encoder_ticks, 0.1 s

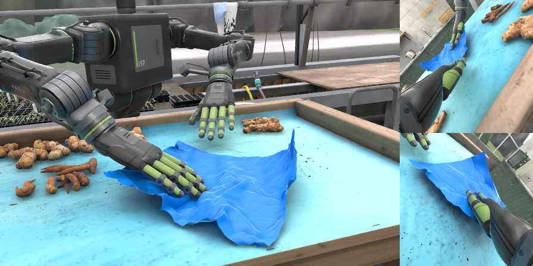R joints 76 85 -86 79 113 -46 -37, 476 -536 884, 5 1 -100, 94 33 5, 29, tips 55 104 74, 27 143 97, 4 153 102, -17 144 98, -40 123 85. L joints 81 -2 -89 78 71 -45 14, 452 -231 900, 6 -13 -99, -33 93 -14, 29, tips 55 -104 74, 26 -142 99, 4 -154 102, -17 -143 100, -39 -123 85. Torso joints 377. Camera 843 -971 1181, -48 82 -31, 87 49 -5
2914,3014,1072,2944,3337,1530,1628,29,55,104,74,27,143,97,4,153,102,-17,144,98,-40,123,85,2971,2021,1031,2938,2851,1539,2208,29,55,-104,74,26,-142,99,4,-154,102,-17,-143,100,-39,-123,85,377

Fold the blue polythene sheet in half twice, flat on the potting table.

2915,3014,1070,2964,3321,1523,1647,27,56,104,74,27,143,97,5,149,107,-17,144,98,-40,123,85,3009,2024,1049,2940,2893,1515,2198,30,55,-103,75,26,-145,95,4,-154,102,-17,-143,99,-39,-122,86,378
